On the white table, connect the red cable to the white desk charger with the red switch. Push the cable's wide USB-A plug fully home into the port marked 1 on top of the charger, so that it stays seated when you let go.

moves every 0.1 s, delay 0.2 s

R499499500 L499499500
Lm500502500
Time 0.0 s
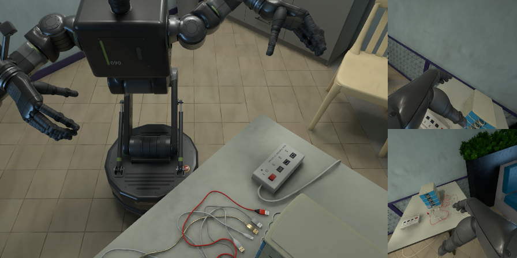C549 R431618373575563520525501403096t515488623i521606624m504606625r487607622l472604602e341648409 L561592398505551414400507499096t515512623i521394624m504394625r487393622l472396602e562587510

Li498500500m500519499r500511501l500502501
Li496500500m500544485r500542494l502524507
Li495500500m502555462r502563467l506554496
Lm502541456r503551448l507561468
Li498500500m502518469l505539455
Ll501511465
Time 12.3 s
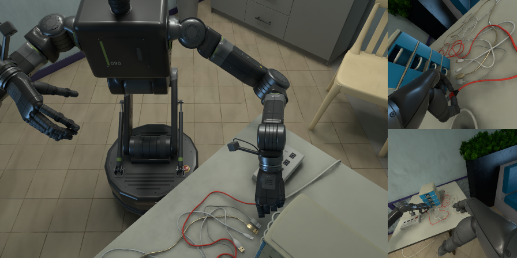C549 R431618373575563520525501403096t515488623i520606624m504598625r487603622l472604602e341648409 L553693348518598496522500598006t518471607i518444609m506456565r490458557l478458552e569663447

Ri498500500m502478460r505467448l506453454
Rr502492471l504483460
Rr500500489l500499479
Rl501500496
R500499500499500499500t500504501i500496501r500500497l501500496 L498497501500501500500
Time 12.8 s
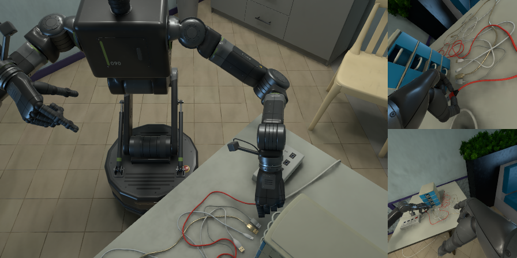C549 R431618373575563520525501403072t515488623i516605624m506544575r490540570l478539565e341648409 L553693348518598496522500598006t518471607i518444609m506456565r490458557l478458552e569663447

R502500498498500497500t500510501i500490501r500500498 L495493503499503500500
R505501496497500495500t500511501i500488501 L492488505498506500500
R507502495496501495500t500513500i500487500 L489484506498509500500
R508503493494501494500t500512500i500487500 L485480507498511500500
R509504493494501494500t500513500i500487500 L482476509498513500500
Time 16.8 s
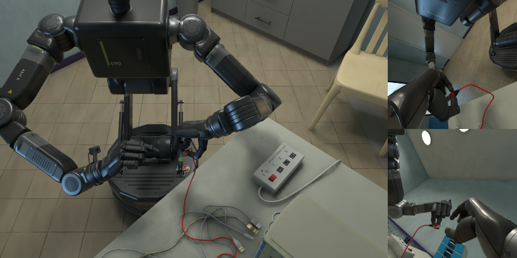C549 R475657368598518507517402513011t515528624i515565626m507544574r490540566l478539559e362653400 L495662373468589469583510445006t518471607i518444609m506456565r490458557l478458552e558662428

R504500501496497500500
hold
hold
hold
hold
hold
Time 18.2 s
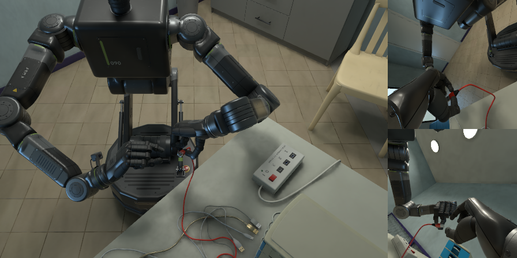C549 R478657368597519513516404521011t515528624i515565626m507544574r490540566l478539559e369649397 L493662374466589469580510441006t518471607i518444609m506456565r490458557l478458552e557662426

R516502501502498497500t500500499
R515502502t500498501
R513502503501499499500
R511501503
R510501502
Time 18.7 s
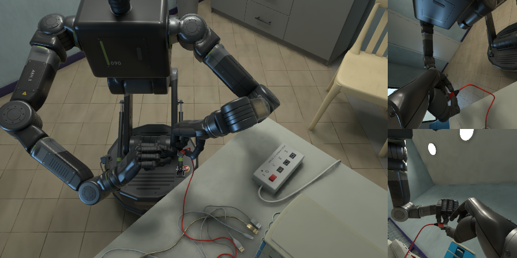C549 R485658369597515517512402518007t515531624i515562626m506544574r490540566l478539559e377652396 L493662374466589469580510441006t518471607i518444609m506456565r490458557l478458552e557662426

R510500502r500500501
R508500502 Li501506497
R505500503 Lt499498498m500500501r500500501l501501501
Ri500501500 Ll501501502
Lm500500502
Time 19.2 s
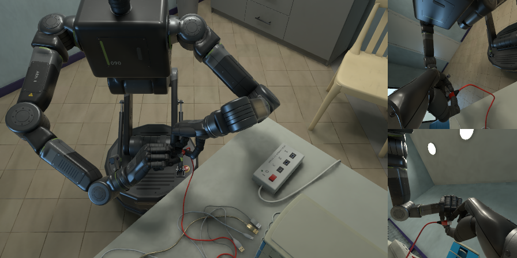C549 R491659370597515517511402518007t515531625i515562626m506544574r490540566l478539559e382653396 L493662374466589469580510441006t518471607i518444609m506456565r490458557l478458552e557662426

R499498501i500502500 Lt500497498m500500501
Li501507496
Rt500507499i500496500 Lm500500499l500500499
R500497502 Lr500500499
Rt500506500 Lt500498498i501506497
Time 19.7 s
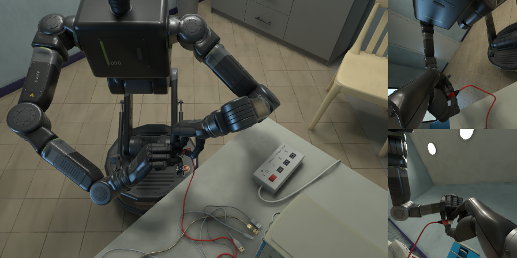C549 R491660370597514517511402518007t515531625i516561625m506544574r490540566l478539559e382654396 L493661374466589469580510441006t517470607i518444609m506456566r490458558l479459553e557662426

Rt500504500i501496500m501500500 Lr500500501
Rt500503500i500496500 Lm500500501l500500501
Ri501496500
Rt500503499i500497499r500500499 Lt500499498i501505497m500500502
Rt501508497i501494497m500500497r500500498l501500498 Lr500501501l501500501
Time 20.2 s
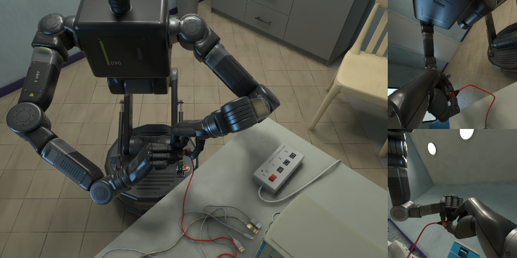C549 R491659370597515517511402518000t515538625i516556626m506544574r490540566l478539559e382653396 L493662374466589469580510441006t518470608i518444609m506456565r490458559l478459553e557662426

Rt501510496i501491496r500500497
Rm500500497r500500497l501501497 Lm500500501
Rt501509497m500500497r500500497
Rm500500497r500500497l501500498
Rm500500497r500500497l500500498
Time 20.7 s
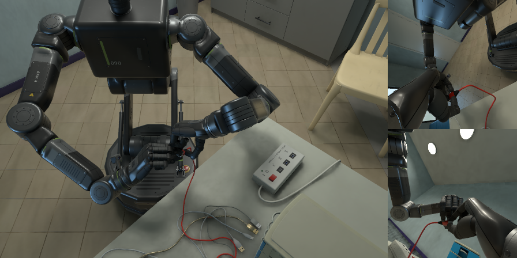C549 R491659370597515517512402518000t515540624i516555625m507544571r490540563l479540557e382653396 L493662374466589469580510441006t517471607i518444609m506456567r490459560l479460554e557662426

Rt501503499i501496499m500500497r500500497l500500498 Lt500499499i501504498
Rm500500497l500501498 Li500501500
Rr499501499l500501499 Lt500501500i500499500
Rt501504499r499502500 Lt500502500i500498500
Lt500503500
Lt500503500i500497500
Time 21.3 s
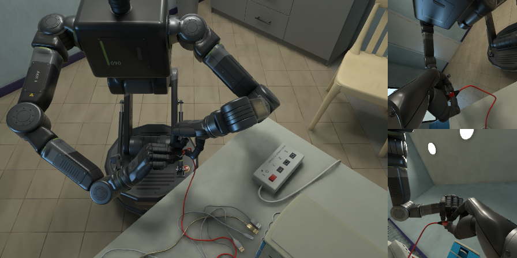C549 R491659370597515517512402518000t515539624i517555625m507544566r490540559l479541553e382653396 L493662374466589469580510441007t518471607i519444609m506456568r490459560l479460554e557662426

R499498501 Lt499506500i498490499m500500502r500500502l500500502
Lt498510501i498485499m500501504l500501504
Lt499507500m500501505
Lt500502499m500500504r500500502
Lt501497499r500500502l500500502
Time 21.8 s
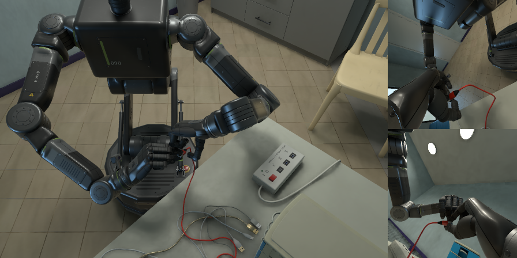C549 R491659370597515517512402518000t515539624i517555625m507544566r490541559l479541553e382653396 L493662374466589469580510441022t516481607i517431608m506457571r490459562l478460557e557662426

Lr500500502
L500497502m500500501r500500502
L502492504t500499500
L504485506r500501501
L507477508500500501500r500501501
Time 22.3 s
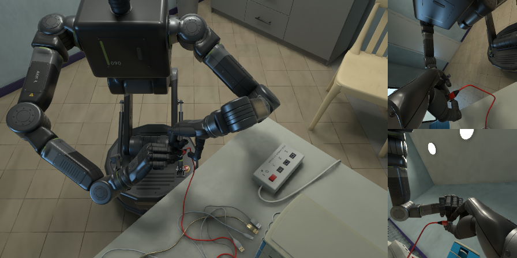C549 R491659370597515517512402518000t515539624i517555625m507544566r490541559l479541553e382653396 L493661374466589469580510441023t517479606i517427608m506456574r490459565l478460559e557662426

R499498501501500499500 L510474509501499503500
R498496501502500497500 L510478507503498508500
R498494500503501495500 L508486503506496513500
R498492500504501493500 L506490500508494515500
R498491500505500492500 L505490499509493515500
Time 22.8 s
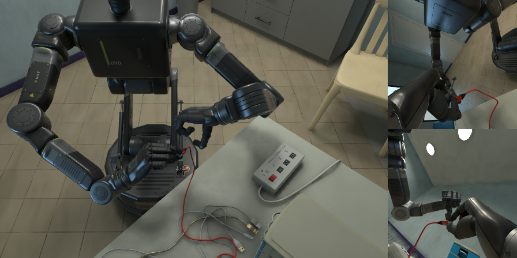C549 R491658370598512517509402516000t515539624i517555625m507544566r490541559l479541553e382654396 L497651377460587471580517443022t517479606i517427608m506456574r490460566l478460559e559659427

R498490500506500491500 L505488499510492515500
R497489500507501491500 L504487499510492514500
R497488500507501490500 L504486499510492513500
R497488500507501489500 L503485499510491512500
R498487500507501488500 L502483499510490511500
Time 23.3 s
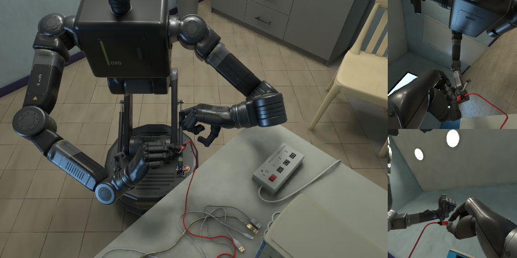C549 R490653369599497516496400506000t515539624i517555625m507544566r490541559l479541553e384659398 L500646377442579478578546458022t517479606i517427608m506456574r490460566l478460559e561663432

R498487500508501488500 L502483500510489511500
R498486500508501488500 L501483501510489510500e508501514
R498486500508501488500 L501484501509488510500
R499486501508501488500t502505499m500500501l500500501 L501483501508488509500
R499486501508501488500 L501483502508487509500
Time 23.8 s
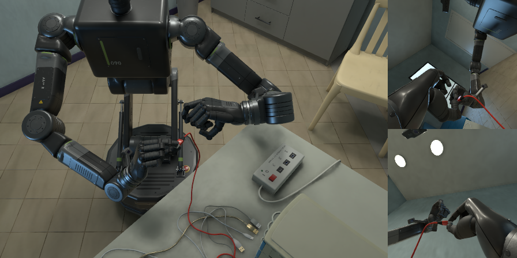C549 R490646369596475513476403493000t515539624i517555625m507544566r490541559l479541553e387665400 L501638376432570479573566482022t517479606i517427608m506456574r490460566l478460559e563665437

R499487501508500488500 L501484503507486509500
R499487500508500489500 L501484504507485509500
R499488500507501489500 L502485504506485509500
R499487501507501490500 L501485504505486509500
R499489501506501491500e510504502 L500486503504488507500
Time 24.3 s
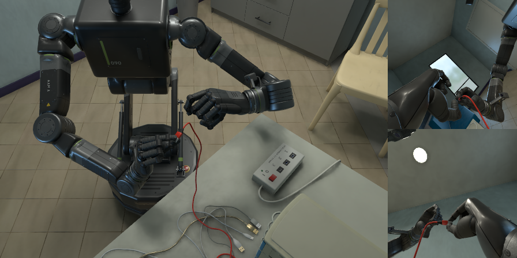C549 R489640368589456507458412480000t516539624i517555625m507544567r490542560l478541554e392671404 L502630376427562471563577508022t517479606i517427608m506456574r490460566l478460559e567665446

R499489501506501491500e509500500 L500486502503490504500
R499491501505501492500e509499500 L499486501503492502500
R499492501504500494500e507499501 L498487501503494500500
R499495501502500496500e505500500
R499497501e503500500 L499496501
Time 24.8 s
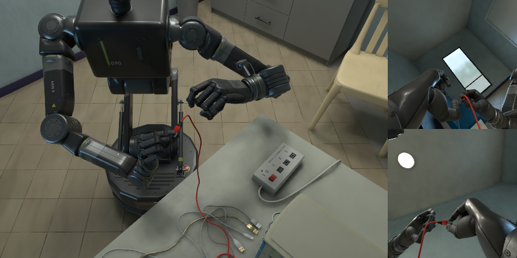C549 R489634368582442501445421472000t516539624i517555625m507544567r490542560l478541554e396672405 L503623377428558462553581524022t517479606i517427608m506456574r490460566l478460559e571663455

hold
R499498501500500500500
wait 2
Lt500501502i499499503
Lt501507511i498491512
Lt501518517i498478516
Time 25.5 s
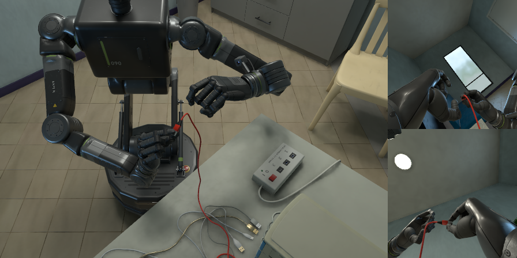C549 R489634368580441500443423471000t516539624i517555625m507544567r490542560l478541554e397672405 L503622377429559461553581525022t517479606i517427608m506456574r490460566l478460559e573661455

Lt501528514i500472511
Lt499526506i501482504
Lt498515500i501490499
Lt497506499
hold
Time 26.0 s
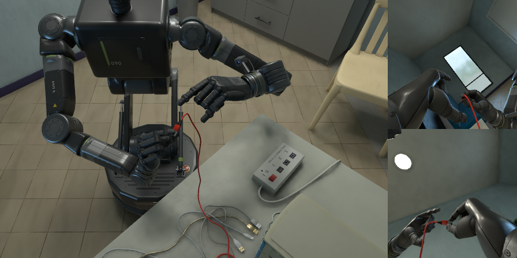C549 R489634368580441500443423471000t516539624i517555625m507544567r490542560l478541554e397672405 L503622377429559461553581525067t517509624i515397625m506456574r490460566l478460559e573661455

Lt499501500
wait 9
L497501501498500500500t500493502i500510502
L495503500497500500500t500488502i500516502
L493504499496499500500t500486501i500516501
L493504499496499500500i500511500e497506502
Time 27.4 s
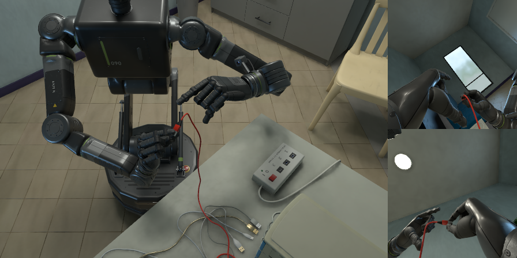C549 R489634368580441500443423471000t516539624i517555625m507544567r490542560l478541554e397672405 L502622377429559461553581525070t515511623i515397624m506456574r490460566l478460559e572662455

L494504500496500501500i500511500e497507502
L494504500496500501500i500512500e495509501
L494504499496500501500t500498498i500511500
L493504499496499500500t500492500i500511500
L493505499496499500500t500489500i500505500
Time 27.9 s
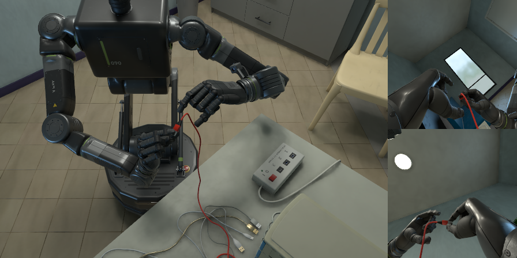C549 R489634368580441500443423471000t516539624i517555625m507544567r490542560l478541554e397672405 L500625376429555457552583520043t515496625i515420626m506456574r490460566l478460559e570665455

L492505499496500500500t500489500i500504500
L492505498497500500500t500490500
L492505497498500500500t500490500
L492504497t500498499i500505499m500500499
L492503497499500500500t500499500i500501500m499500500
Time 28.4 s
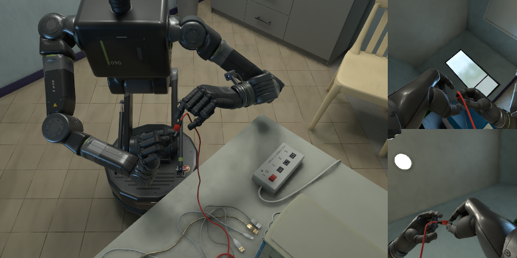C549 R489634368580441500443423471000t516539624i517555625m507544567r490542560l478541554e398672405 L497628374429552453552584515026t515483625i515430626m506456574r490460566l478460559e568670454

L492503497t500499500i500501500m500500501
L493503498t500494499i500504499m500500499r500500499l501500499
L496501499t500498500i500499500m500500501r500500501l501501500
L498500500t500498500m500500501
Lm500500501r500500501
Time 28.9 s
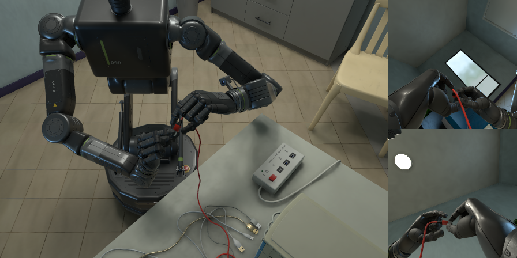C549 R489634368580441500443423471000t516539624i517555625m507544567r490542560l478541554e398672405 L493630372429551452552585514018t515478624i515432625m506457574r490460566l478460559e566671453

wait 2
L499498501t500495500i500505500
L499497502
Lt500495500i500505500
Lt500496500i500505500
Lt500496500i500505500
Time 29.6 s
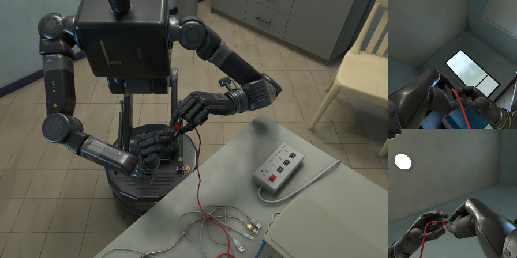C549 R489634368580441500443423471000t516539624i517555625m507544567r490542560l478541554e398672405 L493630372429551452552585514012t515472624i516434626m506457575r490460566l479461559e566671452

Lt500496500i500506500
Lt499496500i500506500
Lt500496500i501506500
Lt500496500i501506500
Lt500495500i501505500
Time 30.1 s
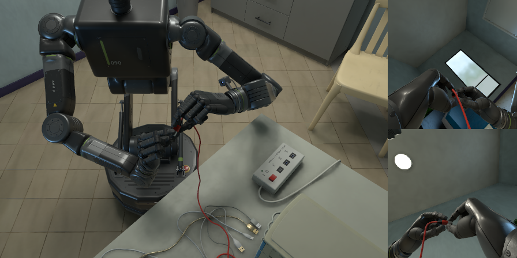C549 R489634368580441500443423471000t516539624i517555625m507544567r490542560l478541554e398672405 L493630372429551452552585514002t515467624i516442626m506457575r490460566l479461559e566671452

Lt501495499i501506498m500500499r500500499
Rt501502499i500498499 Lt501487495i502514494m500500497r500500497l500499498
Rt501500500i500501500 Lt502479491i504521489l500500497
Rt500499500 Lt503476490i504520490m500500497r500500497l501500497
Rt501499500i500502500 Lm500500497r500500497l501500497
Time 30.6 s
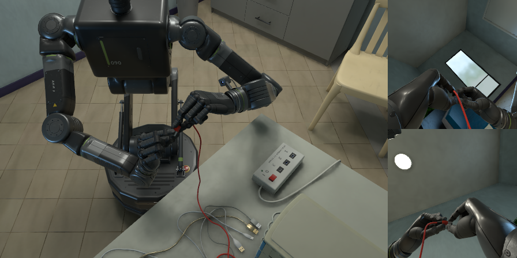C549 R489634368581441500443423471000t515538624i517555625m507544567r490542560l478541554e398672405 L493630372429551452552585514000t515465625i517447626m506457573r490460565l479461559e566671452

Rt501498500i500503500 Lt504478491m500500497r500500497
Rt501497500i500503500 Li504521490m500500497r500500497l500500498
Rt500490500i499509500m500500502r500500502l500500502 Lm500500497r500500497l500500498
Rt500483499i499513500m500501503r500499504l501498503
Rt500476499i499517500m500501504r500499505l501499503 Lm500500497r500499498l500499498
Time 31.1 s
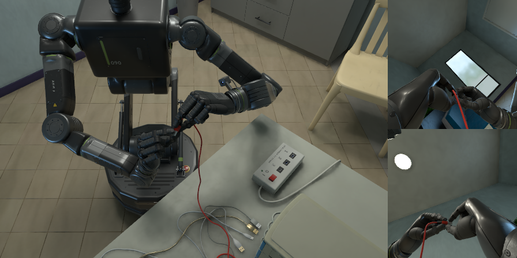C549 R489634368580441500443423471000t515536624i517558625m507544567r490542560l478541554e398672405 L493630372429551452552585514000t514463624i516446626m506456569r490460561l479461555e566671452

Rt500487500i499512500m500500502r500499503l501499503
Rt500495500m499499504r500500502 Lm500500497r500499498
Rt500502501
Rr500500501l500500501 Lm500499498r499499499l500499499
hold
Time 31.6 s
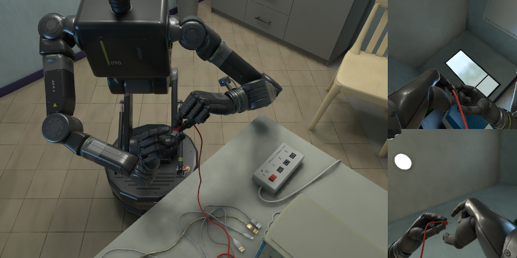C549 R489634368580441500443423471030t515515624i515576625m507544571r490540565l479539558e398672405 L493630372429551452552585514000t514463624i517446626m506456565r490459558l479460552e566671452

Rm500500501 L501497504
L506495509t505479492r500498499l500499499
R496500502 L513494514501499500500
R489502503 L520495518502496500500
R483505504 L523499516504492501500
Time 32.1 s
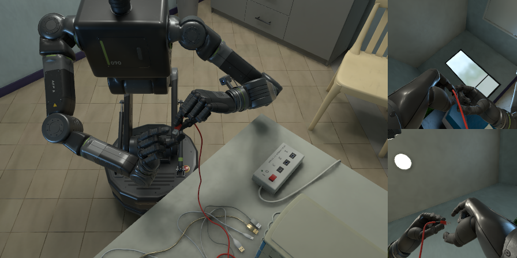C549 R489634368580441500443423471028t515517625i515577625m506544574r490540566l478539559e398672405 L494629373429551452552585514000t514463624i517446626m506455563r490458556l478459551e566671454

R479507505 L524505511506487501500
R476508507 L524511506508484502500e508496539
R473508511 L524513504509483502500
R470507516 L524513503509482502500
R467505522 L524512503509482501500
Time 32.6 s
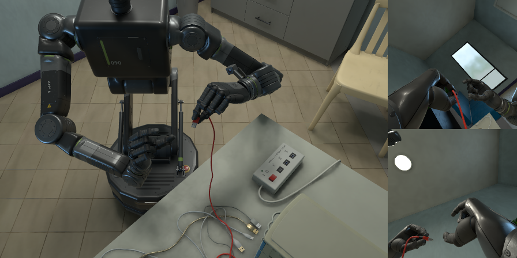C549 R481637369581441500443423471028t515517625i515577625m506544574r490540566l478539559e390675406 L506631379436554445546584528000t515463624i517447626m506455563r490457556l478458550e570670469

R466505525 L524513504509482501500
R466504527e463503512 L525513504509482501500
R468504525 L524513503508483502500
R471504523 L524513503508483502500
R476504519 L524514503509482501500
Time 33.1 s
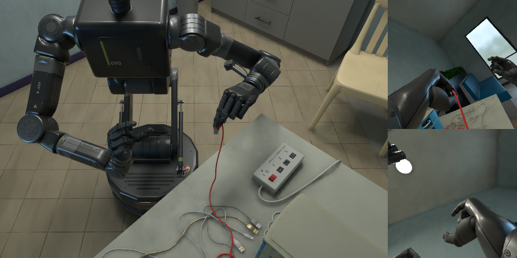C549 R466640379581441499443423471028t515517625i515577625m506544574r490540566l478539559e372679411 L519638381453561437531579553000t515463624i517447626m506455563r490457556l478458550e571668486

R483501514 L524513503509482501500
R489501508 L524512502509482501500e497500513
R495500504 L525513501509482502500
R498499501 L525513501509482502500
L525513502509482502500
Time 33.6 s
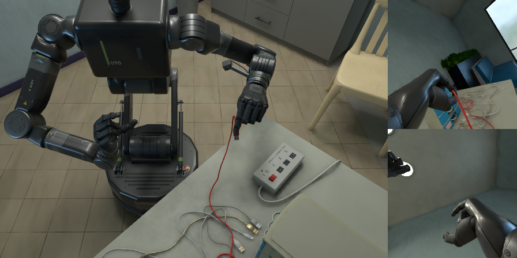C549 R455642388581441500443423471028t515517625i515577625m506544574r490540566l478539559e360679416 L533646382470569435509570570000t515463624i517447626m506455563r490457556l478458550e568668495

L524512502509482501500
L524512502509482501500
L524513501509482501500
L524513501509482502500
L525513501509482502500
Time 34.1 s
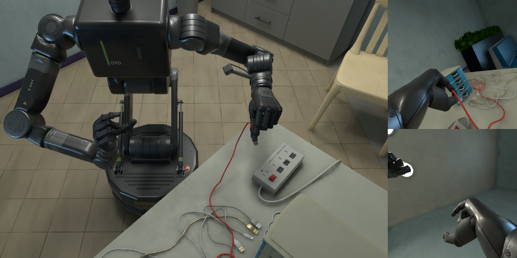C549 R455642388580441500443423471028t515517625i515577625m506544574r490540566l478539559e360679416 L546653383487579439483559579000t515463624i517447626m506455563r490457556l478458550e566670496

L525513501509482501500
L525513501509482501500t506479491
L524513501509483501500
L525513501509483502500
L525514502509482502500
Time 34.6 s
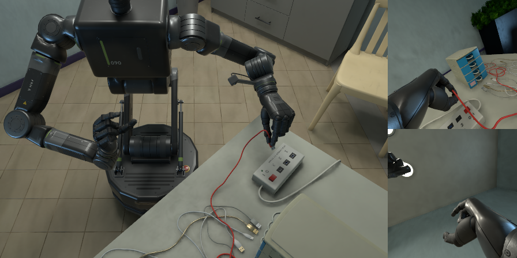C549 R455642388580441500443423471028t515517625i515577625m506544574r490540566l478539559e360679416 L560661384502587450457545578000t515463624i517447626m506455563r490457556l478458550e568670492

L524515504508484501500e507491495
L525519508507486501500e502496502
L523520511505490500500e497502509
L519519513503494500500
L514518513502497500500t503479492
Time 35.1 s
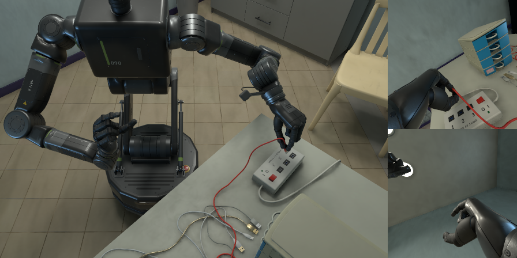C549 R455642388580441500443423471028t515517625i515577625m506544574r490540566l478539559e360679416 L573669386510593465435533568000t517463624i517446626m506455563r490457556l478458550e571666489

L511516513
L509514512
L509514512
L509513511
L508511510
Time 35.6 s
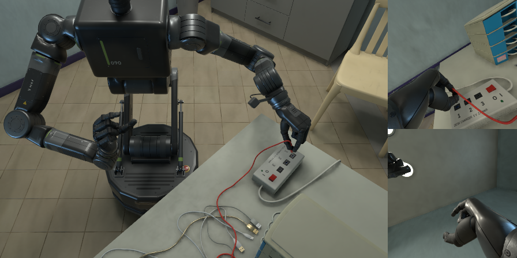C549 R455642388580441500443423471028t515517625i515577625m506544574r490540566l478539559e360679416 L581678392512594468431530565000t517463624i517446626m506455563r490457556l478458550e566671496

L505507507
hold
hold
hold
Lt502479492
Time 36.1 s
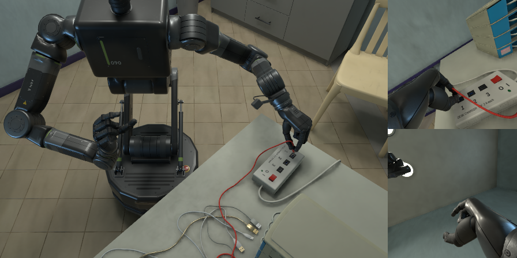C549 R455642388580441500443423471028t515517625i515577625m506544574r490540566l478539559e360679416 L584684396512594469431531565000t517463624i517446626m506455563r490457556l478458550e562674502

hold
R499500500 L499499499
hold
hold
hold
